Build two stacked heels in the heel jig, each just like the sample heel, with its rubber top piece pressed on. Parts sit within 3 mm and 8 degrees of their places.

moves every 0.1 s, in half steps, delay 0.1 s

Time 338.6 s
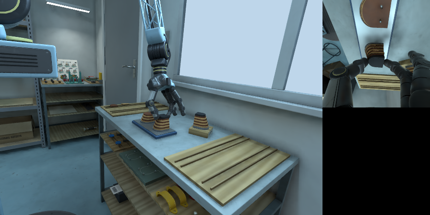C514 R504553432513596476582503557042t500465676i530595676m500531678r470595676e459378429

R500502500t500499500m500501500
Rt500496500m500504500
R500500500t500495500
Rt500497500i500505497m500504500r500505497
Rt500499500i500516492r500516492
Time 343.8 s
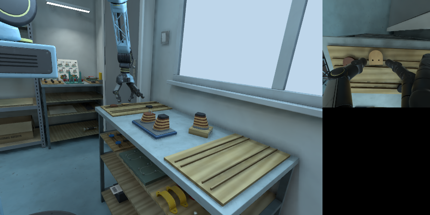C514 R441562535501600501581499559051t500462676i530623659m500536678r470624657e434399466

R499510498
R499510498
R498508499
R500508500
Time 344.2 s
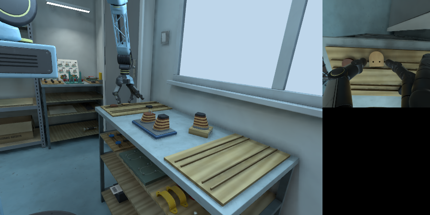C514 R440564534501600501581499559051t500462676i530623659m500536678r470624657e434401467

R502510501
R502512501
R500510500
R500506500
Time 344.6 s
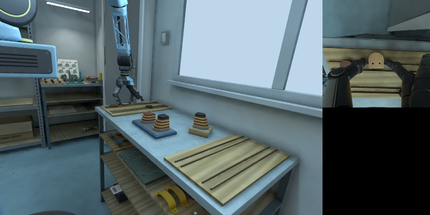C514 R440567535501600501581499559051t500462676i530623659m500536678r470624657e434402468

R500500500
Rt500501500
hold
R501500498
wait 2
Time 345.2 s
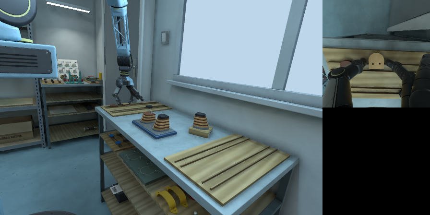C514 R440567535501600501581499559050t500462676i530623659m500536678r470624657e434402468

Rt500502500i500502498m500498500
Rt500505500m500494500
hold
Rt500505500m500494500
Rt500501500m500499500
Rt500503499i500502498m500495498r500499501
Rt500506498i500499501m500490497r500495505
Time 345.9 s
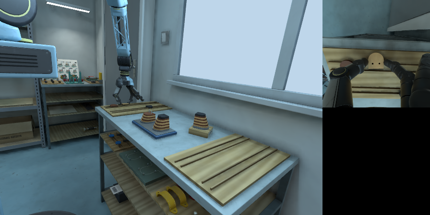C514 R440567535501600501581499559042t500466676i530622660m500531679r470624657e434402468

Rt500507498i500494505m500489497r500493506
Rt500507498i500491507r500492507
Ri500491507r500491507
Ri500493505r500493505
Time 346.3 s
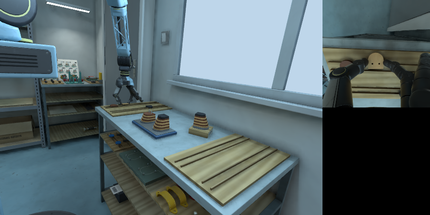C514 R440567535501600501581499559040t500466676i530617664m500530678r470617664e434402468

Ri500494504r500494504
hold
Ri500496503r500495503
R501494498i500495503r500495503
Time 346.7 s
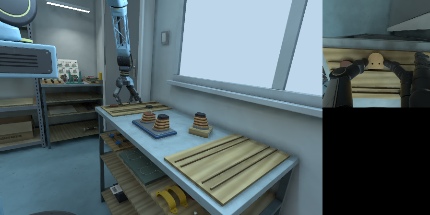C514 R440567535501600501581499559040t500466675i530608670m500530678r470609669e434402468

R501488498i500497502r500495503
R501482498i500500499r500495502
R501478498i500499500r500496502
R501478498r500496502
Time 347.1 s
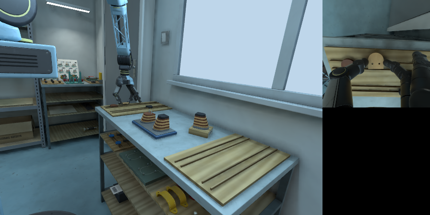C514 R440565534501600501581499559040t500466675i530605672m500530678r470603673e434401467

R501484498i500494503r500495502
R500492500
hold
Ri500496502r500497501
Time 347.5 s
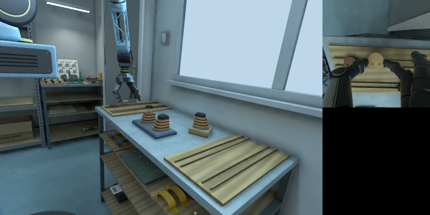C514 R441561534501600501581499559040t500466675i530600674m500530678r470597675e434398466

hold
R501498498
R504494493i500498501
R508486486499498502500
R514476473501492502500
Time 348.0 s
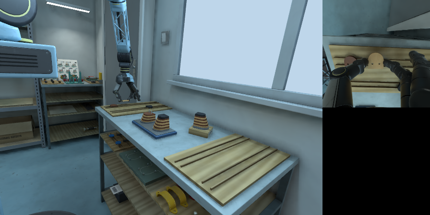C514 R441561533501600501581499559040t500466675i530597676m500530678r470595676e434398465

R519468460501484502500
R529466446501476502500
R537466440503468505500
R540468438503464505500
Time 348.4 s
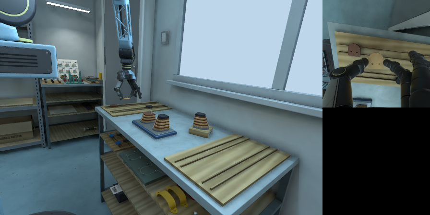C514 R445554525499600502574499568040t500466675i530596676m500530678r470595676e439391457

R538472438503464505500
R535478439500462506500
R537486440500462506500
R537492440500464506500
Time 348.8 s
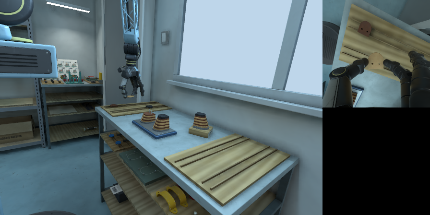C514 R453548512495600503552500586040t500467675i530596676m500530678r470595676e451384443

R533494441500464506500
R533494441498464506500e560502440
R535492441498464506500e559504437
R537492442500464508500e552504440
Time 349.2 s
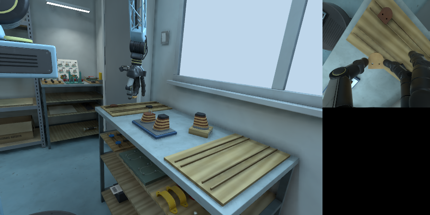C514 R461546499491600502525501597040t500467675i530596676m500530678r470595676e464383431

R536494444500464506500e548506441
R535494439498464506500e546506440
R536494437498464506500
R536492437500464506500
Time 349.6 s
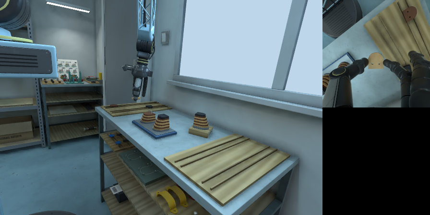C514 R468545486486599498497501600040t500467675i530596676m500530678r470594676e474384417

R536494437498464506500
R543498435498464506500
R546502432496464505500
R550506423496466505500
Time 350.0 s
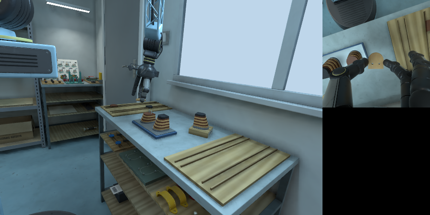C514 R477544472483598494469501595040t500467675i530596676m500530678r470594676e482385404

R548508422497468503500
R539516440497474503500
R527524462498482501500e522522479
R515524481
